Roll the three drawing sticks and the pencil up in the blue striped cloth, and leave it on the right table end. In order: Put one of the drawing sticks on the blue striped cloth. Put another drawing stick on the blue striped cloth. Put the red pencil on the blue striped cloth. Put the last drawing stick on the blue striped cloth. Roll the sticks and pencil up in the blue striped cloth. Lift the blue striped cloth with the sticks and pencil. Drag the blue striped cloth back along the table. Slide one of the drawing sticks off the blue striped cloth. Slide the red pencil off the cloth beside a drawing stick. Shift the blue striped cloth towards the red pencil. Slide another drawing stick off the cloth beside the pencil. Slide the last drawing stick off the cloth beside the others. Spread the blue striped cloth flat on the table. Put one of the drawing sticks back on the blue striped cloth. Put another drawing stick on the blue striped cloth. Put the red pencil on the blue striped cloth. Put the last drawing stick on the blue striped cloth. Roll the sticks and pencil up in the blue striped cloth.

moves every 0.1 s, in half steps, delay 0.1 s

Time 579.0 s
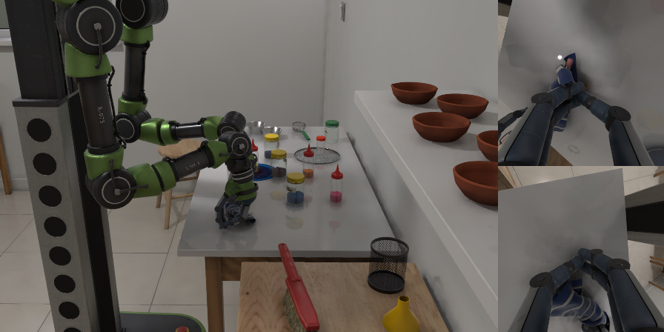C522 R480671580458591504412459522000t500496645i512504647m488504647e414621538 L489672620485594469573532561000t500499642i512496646m488496646e403620653

Li500511495
L499504498t500490495
Lt500490494i500512494m500512494
Lt500489494i500513494m500513494
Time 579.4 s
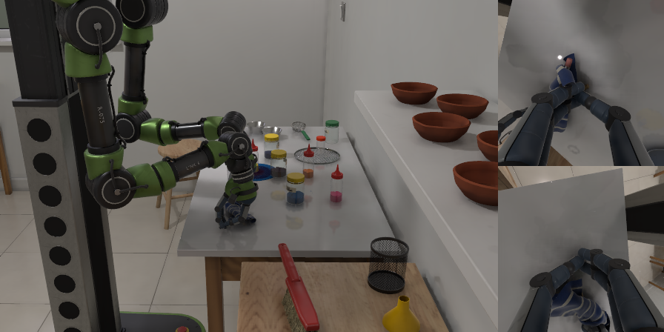C522 R480671580458591504412459522000t500496645i512504647m488504647e414621538 L489672620485594469573532561000t500499642i512496646m488496646e403620653

L497506500t500488493m500513493
hold
L497504500
hold
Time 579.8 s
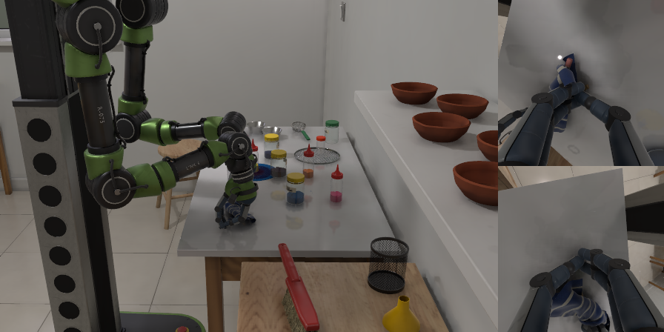C522 R480671580458591504412459522000t500496645i512504647m488504647e414621538 L489672620485594469573532561000t500499642i512497646m488497645e403620653

L499504498
hold
R498498501
R498496501 L498502501
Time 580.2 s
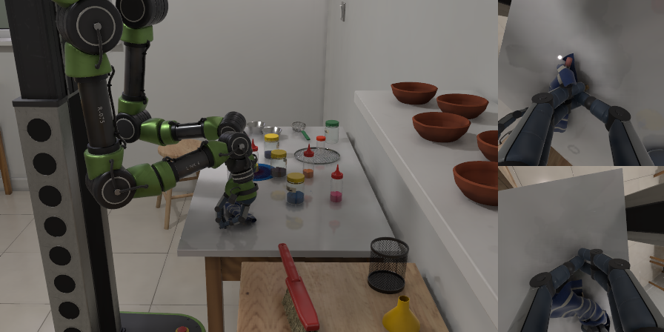C522 R480671580458591504412459522000t500496645i512504647m488504647e414621538 L489672620485594469573532561000t500499642i512497646m488497645e403620653

R498494501 L498500501
R497494500 L498498501
R497492500 L497494500
R497488500 L497490500
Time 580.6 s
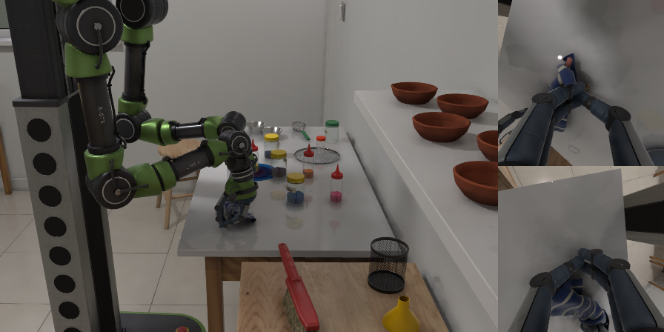C522 R480670580458591504412459522000t500496645i512504647m488504647e414621539 L489672620484594469573532561000t500499642i512497646m488497645e403620653

R499484498 L499486498
R499480498 L499482498
R499476498 L500476500
R497472500 L499472498i500512494
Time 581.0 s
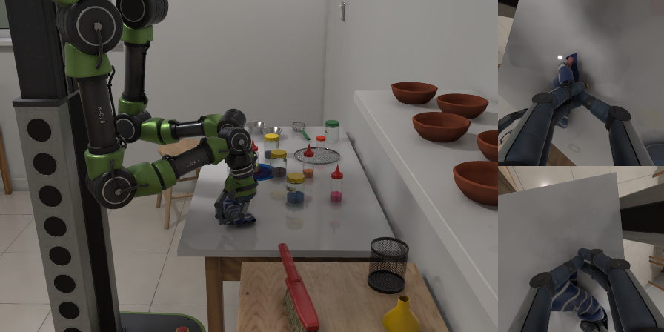C522 R480667580458591504412459522000t500496645i512504647m488504647e414621539 L489670620485594469573532561000t500499642i512497646m488497645e404620653

R497468500 L499466498
R498464501 L499462498
R497462500 L497462500
R498462501 L498464501t500490495i500511495m500511495
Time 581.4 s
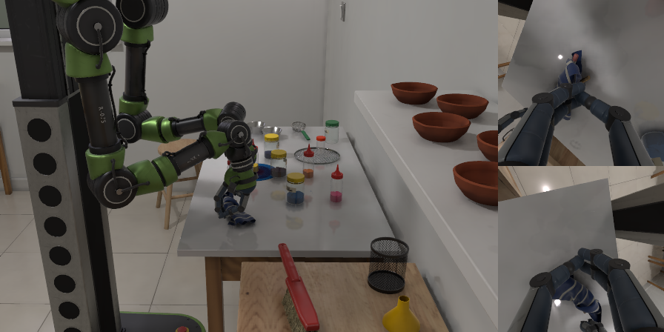C522 R480662580459591504412459522000t500496645i512504647m488504647e414621539 L489664620485594469573532561000t500499642i512497646m488497645e404620653

R497468500 L496468501
R499472498 L498474501i500510495m500510495
L497484500t500492496i500508496m500508496
Lt500493496
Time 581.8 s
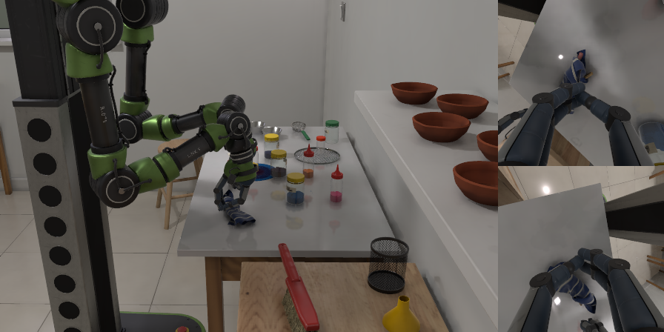C522 R480656580459591504412459522000t500496645i512504647m488504647e415621540 L489659620485594469573532561000t500500643i512497646m488497646e405620653

R497498500 L497496500
Lt500492496
Lt500491495i500509495m500509495
hold
Lt500490495m500510496
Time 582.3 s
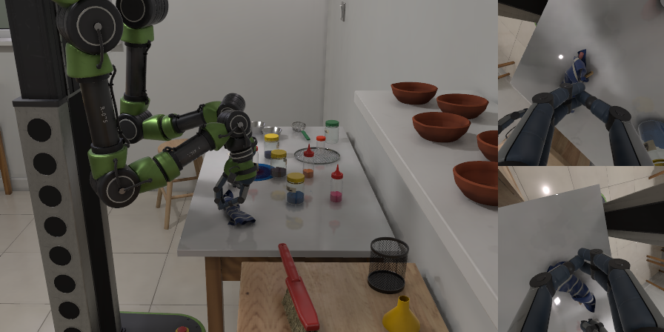C522 R480656580458591504412459522000t500496645i512504647m488504647e416621540 L489658620484594469573532561000t500500643i512497645m488498646e405620653

Lt500489494i500511495m500511495
hold
Lt500491495i500509496m500509495
Lt500492496i500508496m500508496
hold
hold
hold
Lt500492496
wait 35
R500498500 L499498498500502500500
R500498500500498497500t500501499i500499499m500499499 L499498498502504499500t500495497i500506497m500506497
R502496499501496494500t500496500i500504500m500504500 L499496498503508497500t500503500i500498499m500498499
R503496500501494492500 L497494497505510496500t500507502i500495501m500495501
R504496499501492489500t500487501i500512500m500513500 L496494498505514493500t500517503i500486501m500486501
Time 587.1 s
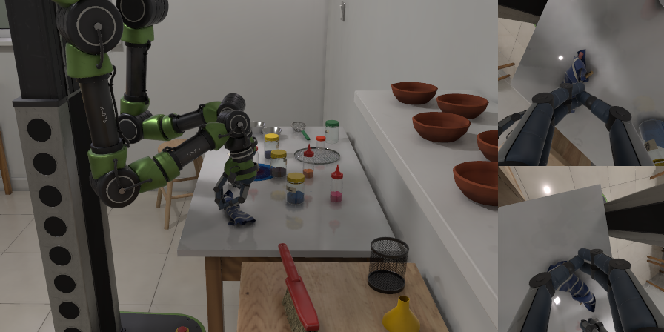C522 R480656580459591503411460521000t500495645i512505646m488504646e415621540 L489658620484594470574531559000t500501643i512497646m488497646e405620653

R506494498500490487500t500495501i500504500m500505500 L495492497508518491500t500509503i500494501m500494501
R507492496500488484500t500489500i500510500m500511500 L495492497510522490500t500513501i500489500m500489500
R509492498502488483500t500497500i500504500m500504500 L493490495510524490500t500504500i500497500m500497500
R509492498502488483500t500489500i500511500m500511500 L495490494510524490500t500511500i500489500m500489500
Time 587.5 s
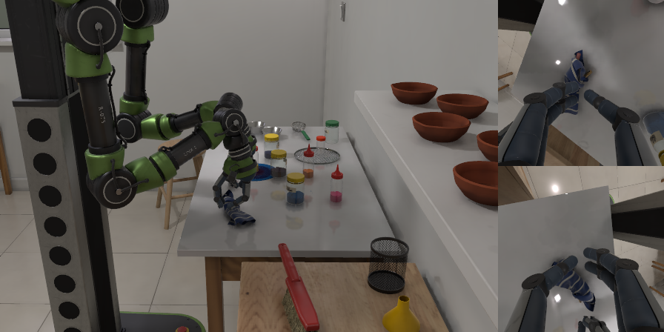C522 R482655579466594501407466516010t500486646i512513647m488513646e414621539 L489657620486596476581525553009t500514646i512488646m488488647e404620654

R512494498502488483500t500497500i500504500m500504500 L495490494510524490500t500503500i500496500m500496500
R510492497500486482500t500490500i500511500m500511500 L495490494510524490500t500510500i500489500m500489500
R510492497500486482500t500497500i500504500m500503500 L495488494510524490500t500503500i500496500m500496500
R509492498500486482500t500489500i500511500m500511500 L493488495510526490500t500511500i500489500m500489500
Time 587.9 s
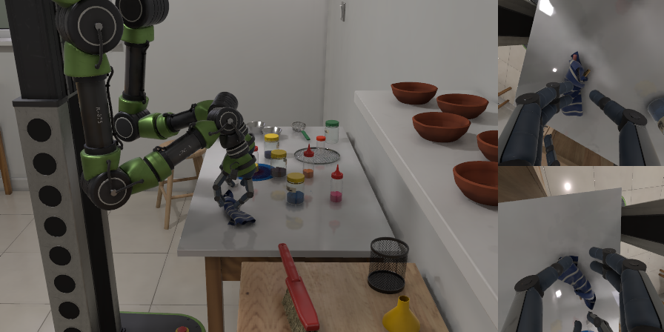C522 R484654579476597500403476508027t500478646i512521647m488521646e411621537 L488655619489598484590517541026t500522646i512479646m488479647e403619656

R509494498502488483500t500497500i500503500m500503500 L493490495510526490500t500503500i500497500m500497500
R512494498503488482500t500489500i500510500m500511500 L493490498510524490500t500510500i500490500m500490500
R510494497503488482500t500497500i500503500m500503500 L495490497510524490500t500503500i500497500m500497500
R510494497502488483500t500489500i500511500m500511500 L495490497510522490500t500511500i500489500m500489500
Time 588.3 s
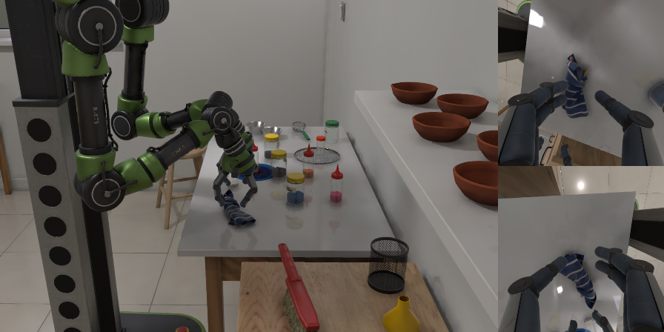C522 R486653579486599499401486500043t500469646i512529647m488529647e407621535 L488654618493599491596509528042t500530646i512471647m488471647e402619658

R509494498500488484500t500497500i500503500m500503500 L495492497509522492500t500503500i500497500m500497500
R506494498501490486500t500490500i500511500m500511500 L495494497508518494500t500510500i500489500m500489500
R504496499501492489500t500497500i500503500m500503500 L496494498506516495500t500503500i500496500m500496500
R503498497501494492500t500489500i500511500m500511500 L496494498503510495500t500511500i500489500m500489500
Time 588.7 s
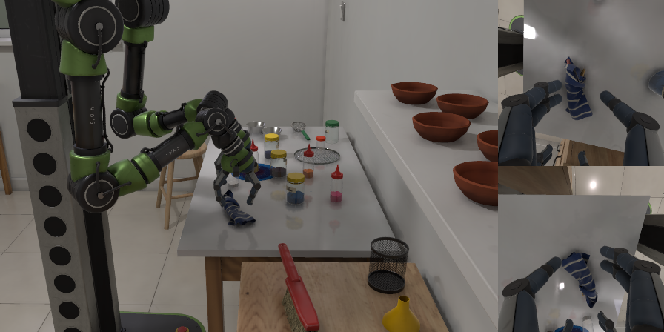C522 R488652578496600499400496493059t500461646i512537647m488537647e404621532 L487652618497600498599503515058t500538646i512463647m488463647e400618660

R502498499t500484500i500516500m500516500 L496496498502508496500t500516500i500484500m500484500
R500498500500498497500t500484500i500517500m500517500 Lt500517500i500483500m500483500
R500498500 L497498500502502499500t500511499
hold
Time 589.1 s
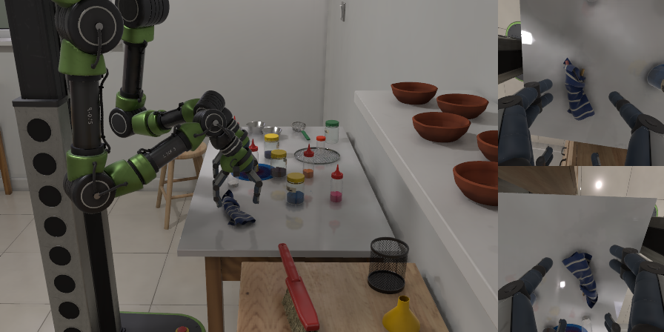C522 R489651578500600500400500490091t500446646i512553647m488553647e403621531 L487652618500600499600500510090t500554646i512447647m488447647e399618661

hold
L500500500
R497500500
R497502500500502500500t500503500i500498500m500497500
R497502500503504500500t500502500m500498500
R496504498504506502500t500504500i500497500m500497500
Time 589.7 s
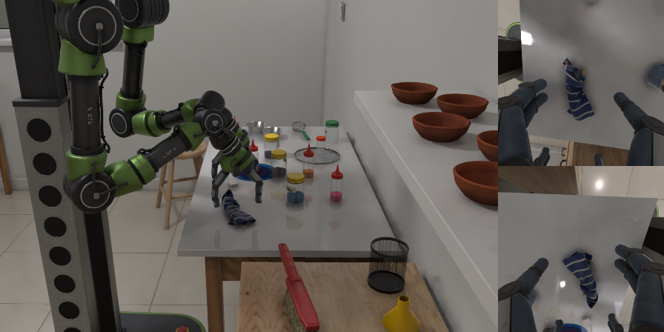C522 R489652578500600500400500491099t500442646i512558647m488558647e402621531 L487651618500600500600500510099t500559645i512442647m488442647e400618662

R493506498507510502500t500502500m500497500
R492510499508512501500t500503500i500498500
R490514498510516502500t500509500i500493500m500492500
R489516499513518503500t500503500i500496500m500496500
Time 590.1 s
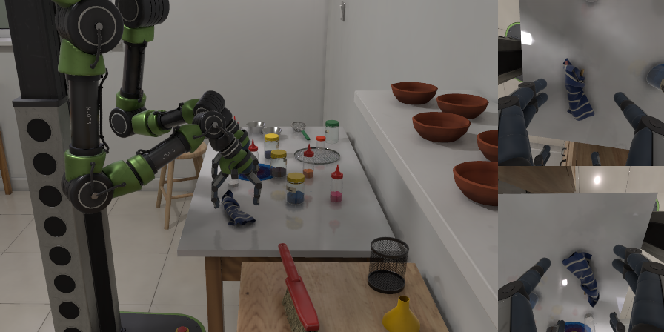C522 R488653578499600503400499496093t500445646i512555647m488554647e401620531 L487651618500600500600500510099t500559645i512442647m488442647e400618662

R487518497513520503500t500504500i500496500m500495500
R486520499513520503500t500500499i500500499m500499500
R486520499513520503500t500505500i500496500m500496500
R486520499514520504500t500502500i500497500
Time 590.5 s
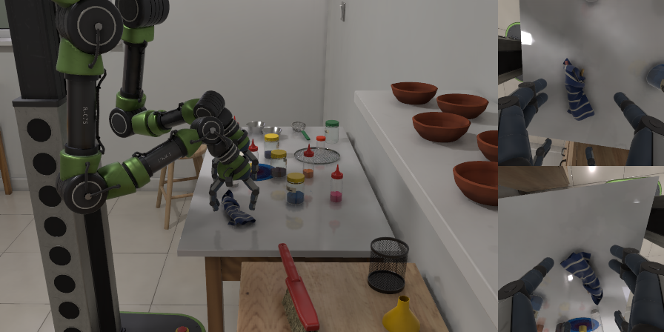C522 R487656578498599511400497507082t500451646i512550647m488549647e398620529 L487651618500600500600500510099t500559645i512442647m488442647e400618661

R485520497514520504500t500505500i500495500m500495500
R486520499514522504500t500504500i500495500m500495500
R486520499514522504500t500505500i500495500m500495500
R485520497514522504500t500505500i500495500m500495500
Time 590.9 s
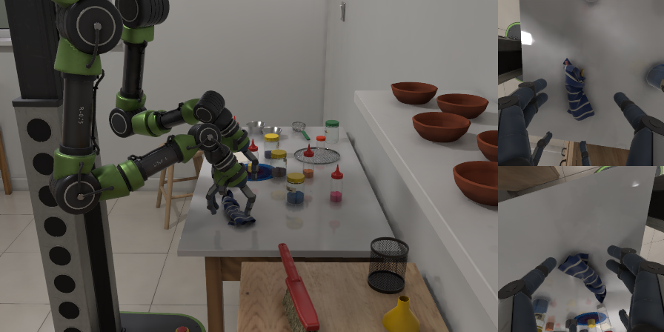C522 R484660578498598519402494519073t500455646i512546647m488544647e395619528 L487651618500600500600500510099t500559645i512442647m488442647e400618662

R485518497513520503500t500505500i500495500m500495500
R487516497513520503500t500505500i500495500m500495500
R487516497513518503500t500505500i500495500m500495500
R490514498511516501500t500504500i500495500m500495500
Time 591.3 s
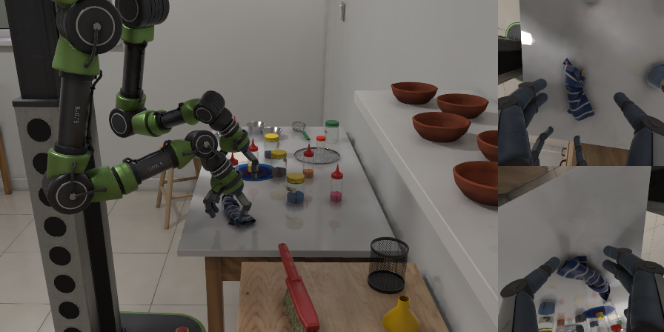C522 R482663577498596527405490531062t500461646i512540647m488539647e391618526 L487651618500600500600500510099t500559645i512442647m488442647e400618662

R492512499508512501500t500504500i500495500m500496500
R492508499507508502500t500502500i500499500m500499500
R494506499504506502500t500507498i500495499m500495499
Rt500502500i500499500m500498500
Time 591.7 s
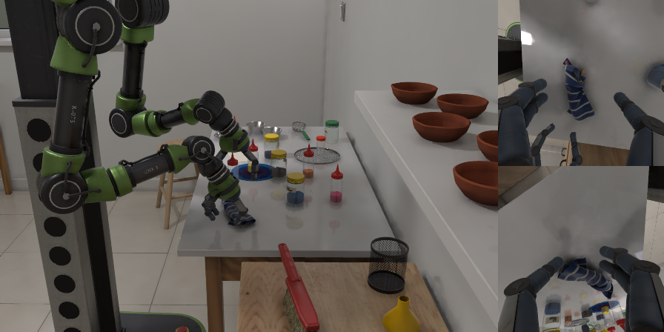C522 R481665577500594533408487538053t500465646i512535647m488534647e389617525 L487651618500600500600500510099t500559645i512442647m488442647e400618662

Rt500499500i500498500m500499500
hold
Rt500498500
hold
Lt500499500
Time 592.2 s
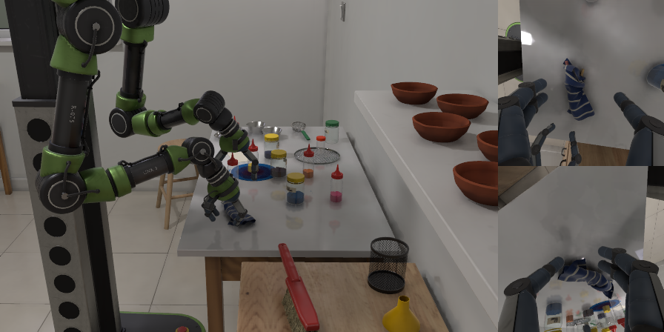C522 R480666577500594534409486539050t500466645i512533646m488533646e388617525 L487651618500600500600500510099t500559645i512442647m488442647e400618662

L500500503497500500500t500495501i500503500m500502500
L499502506494500499500t500496500
L502508512490500500500t500496500i500505500m500504500
L503510513487500500500t500498500i500502500m500502500
L507514518482500500500t500489500i500508500m500508500
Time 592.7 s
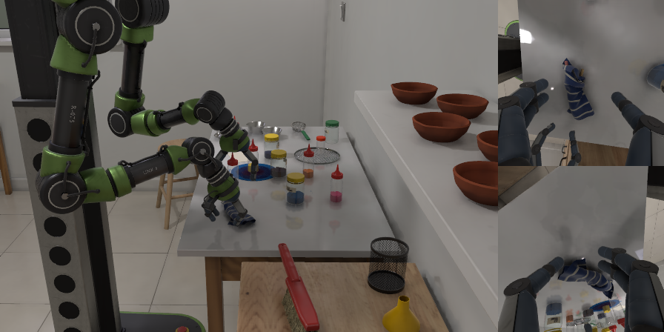C522 R480666577500594534409486539050t500466645i512533646m488533646e388617525 L487652619500600497600500509093t500554646i512445647m488444647e398618661

L509514521480500498500t500495500m500506500
L509516524479500499500t500495500i500505500m500510500
L508514522479500499500t500495500i500508500m500507500
L508514522479500499500i500505500m500510500
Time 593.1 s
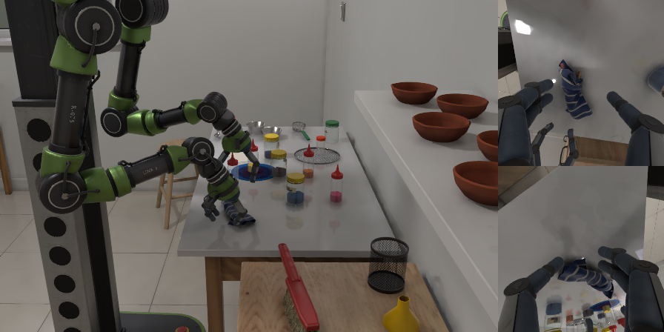C522 R480666577500594534409486539050t500466645i512533646m488533646e388617525 L488655622500599486600501509079t500548646i512452647m488451647e392616659

L506514521477500498500t500492500i500508500
L508516519479500499500t500498500i500502500m500501500
L507514518482500500500t500491499i500507499m500505499
L506512513486498499500t500495500i500505500m500505500
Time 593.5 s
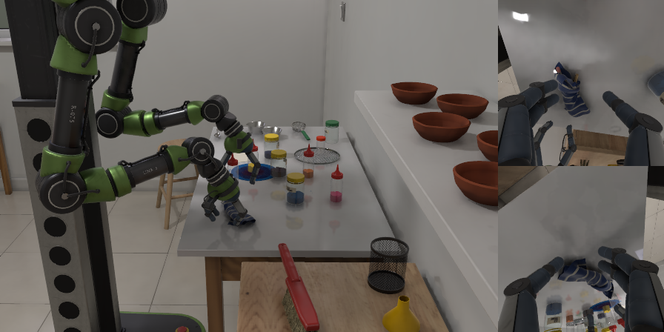C522 R480666577500594534409486539050t500466645i512533646m488533646e388617525 L490657625500596473600502509065t500541646i512459647m488460647e388616654

L505506512490498498500t500495500i500505500
L502504506t500497500i500505500m500505500
Lt500493499i500505500m500505500
Lt500499500i500503500m500502500
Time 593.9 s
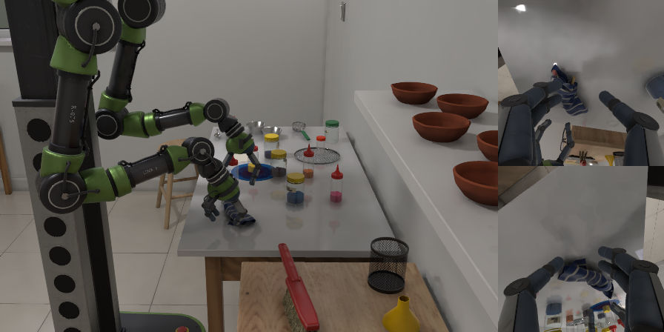C522 R480666577500594534409486539050t500466645i512533646m488533646e388617525 L491659627501594466600502509054t500535645i512464646m488465647e387615650

Lt500495500i500504500m500504500
Lt500502500i500500501m500499500
Lt500502500i500499500m500499500
Li500499500
Rt500501500m500499500 L497498500
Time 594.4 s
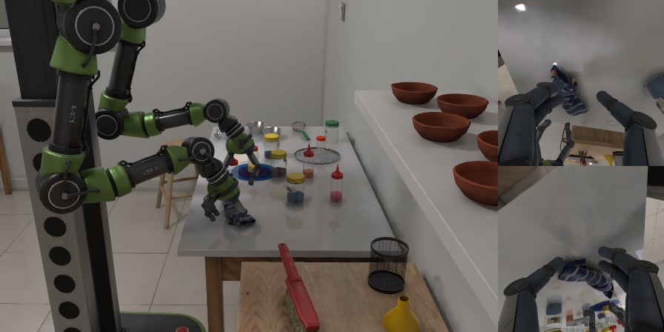C522 R480666577500594534409486539050t500466645i512533646m488533646e388617525 L491659627501594466600502510048t500533645i512467647m488468647e387615650

R498500501m500500501 L497498500501498502500
R497500503500498500500m500499500 L497498500501496502500t500499500i500501500m500501500
R497500503501498502500i500499500m500500499 L497498500501494502500
R498500504501496502500m500499500 L494498499503494500500t500500501
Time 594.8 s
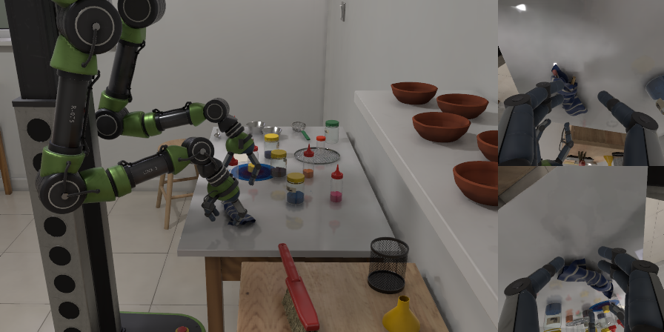C522 R480666578500594534409486538049t500466645i512533646m488532647e388617525 L491659627501594467599503511049t500534645i512467647m488467647e387615650

L494498499504492502500t500496500i500503500m500503500
R498500504500496503500 L493498498504492502500t500499500i500501500m500501500
R498500504500496503500t500504500i500497500m500497500 L493500498504490502500
R498500504500494503500t500502500i500498500m500499500 L493500498505488503500i500501500m500501500
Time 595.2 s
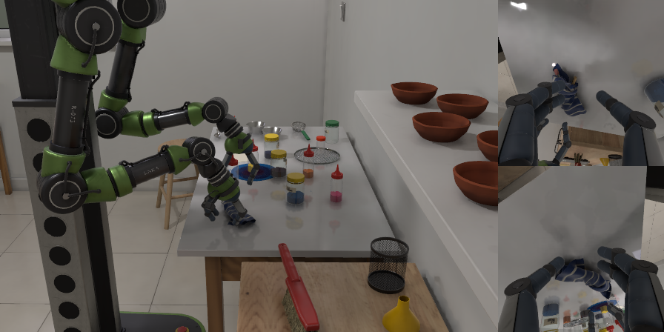C522 R480666578498594534408484536049t500467645i512532646m488532647e389618525 L490659627502595469599504516045t500532645i512469647m488469647e387615652

R498498504500494503500t500503500i500497500m500497500 L493500498505486503500
R498498504500494503500t500501500i500499500m500499500 L493500498505486503500
R499500506500494503500 L492500496505486503500t500496499i500503499m500503499
R498500507500494503500m500499500 L490498498507486505500t500498500i500501500m500502500
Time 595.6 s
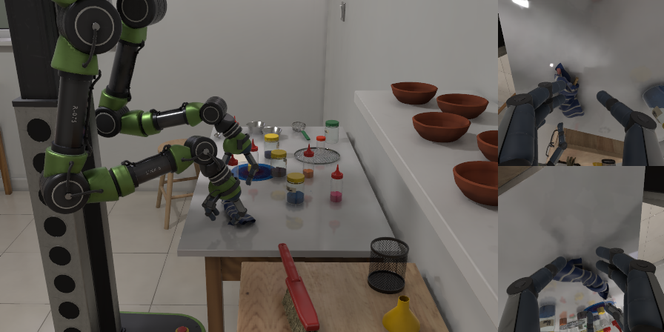C522 R480666579495594534407483533043t500469645i512530646m488529647e390618526 L489659627502596472597505524045t500532645i512470647m488470647e387615654

R499500508503494503500i500499500 L490498498508484504500t500497500i500503500m500502500
R499500508503492503500 L490498498508484504500i500501500
R498500507500492503500t500504499i500497499m500497499 L492500496508484504500t500497500i500502500m500502500
R498500507500492503500t500502500i500498500m500499500 L492498496505484503500t500501500i500500501m500500501
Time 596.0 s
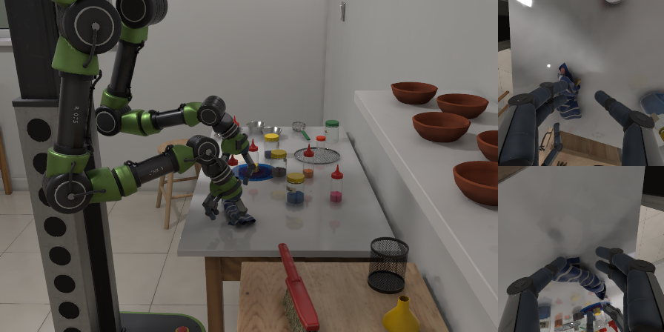C522 R480666580492593535406481529043t500470645i512529646m488529647e391618527 L487659626502597476594506533040t500529645i512472646m488472646e387615657

R498500507500494503500t500503500i500498500m500497500 L492498496505484503500t500497500i500503500m500502500
R498500507501494504500t500500501m500499500 L490498498507484505500t500501500i500501500m500501500
R498500507501494504500t500503500i500498500m500497500 L490498498508484504500t500496499i500503499m500503499
R498498507501492504500t500500501i500501500m500499500 L489498496508484504500t500501500i500501500m500501500
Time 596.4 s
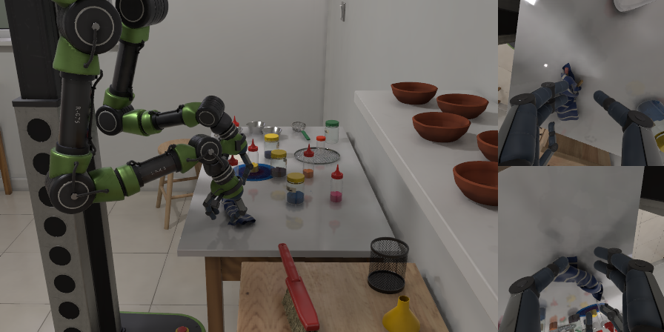C522 R479666582488593534406479525038t500472646i512527646m488526647e393619528 L486658626502598480590507542037t500528645i512474647m488473647e389615659

R498498507t500501500i500499500 L491498495508484504500t500497500i500503500m500503500
R498498507501494502500i500501500 L492498496507484502500t500499501i500501500m500501500
R498500507501492502500i500498500 L492498496507484502500t500497500i500502500m500502500
R498500507500492503500t500501500 L492498496507484505500t500499500i500501500
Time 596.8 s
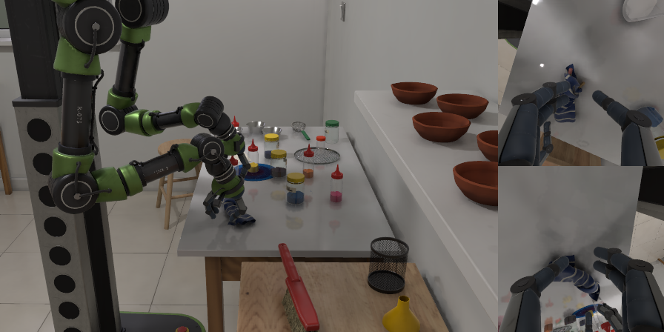C522 R479666583485593534405477521036t500473646i512527646m488525647e394619528 L485658625502599485586506551033t500526645i512476646m488475646e391616662

R498502507500492503500 L491498495507484505500t500498500i500503500m500503500
R498504507501494504500i500501500 L491500495507484505500t500500501i500501500m500500501
R498504507503494503500i500499500m500499500 L490500498508484504500t500497499i500502499m500502499
R496504508503494503500t500501500i500501500m500499500 L490500498508484504500t500499500i500501500m500501500
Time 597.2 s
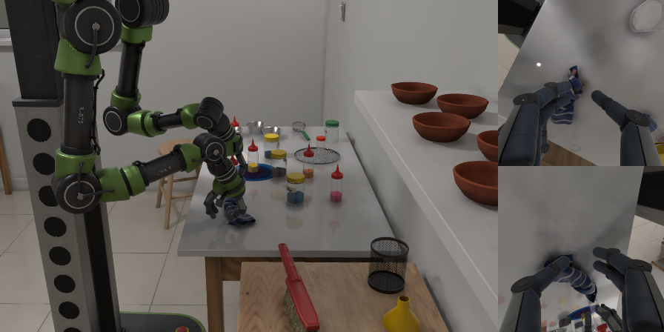C522 R479666584482592533405475517035t500474646i512526646m488525647e396619529 L483658625501599489580506560030t500524646i512478646m488477647e394617663

R496504508501492502500t500504499i500498500m500497500 L490502498507484502500i500499500m500501500
R498504507501492502500t500501500m500499500 L492504496508484501500i500499500
R498504507501492502500 L493508495508486501500i500499500
R498504504500494503500 L495508497508486501500
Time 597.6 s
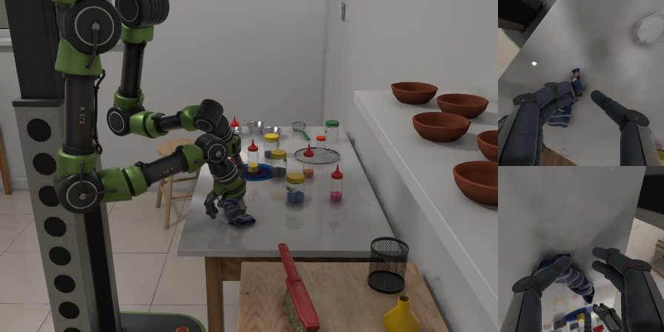C522 R478667585479592534404474512031t500476645i512524646m488523646e397620530 L482659624501600494574503568028t500523645i512478646m488478647e397617663

R498506504500494503500 L495510497508488501500
R497506505 L495510497507490502500
R498506504501496502500 L495512497506492501500
R498506504 L496514498504494502500m500501500
